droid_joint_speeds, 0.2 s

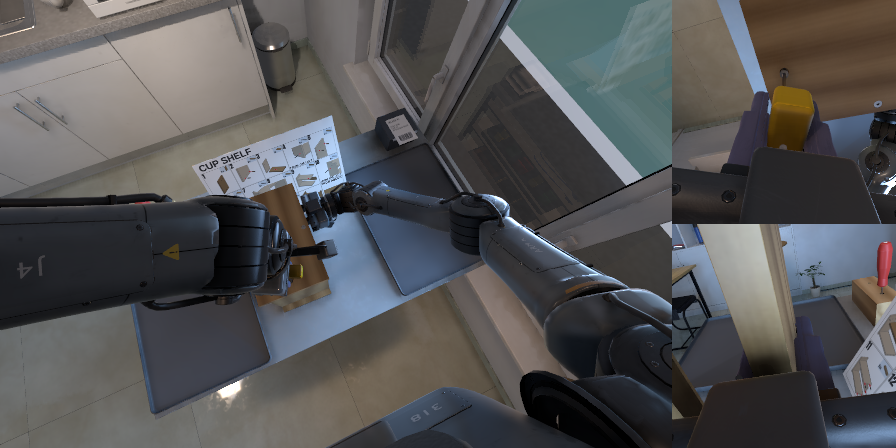R joints 42 20 -84 47 -8 62 37, 506 11 220, 3 100 1, 100 -3 0, 20. L joints 132 3 -130 126 -38 16 -90, 330 34 423, 0 0 -100, 90 -43 -1, 26. Torso joints 657. Base. Camera 209 -21 963, 30 -13 -94, -40 -92 0

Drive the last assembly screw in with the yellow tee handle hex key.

[0.00, -0.01, 0.00, -0.01, 0.00, 0.01, 0.00, 1.00, 0.11, -0.10, -0.13, 0.00, 0.20, 0.03, -1.88, 1.00, 0.001, 0.000, 0.000, 0.00]
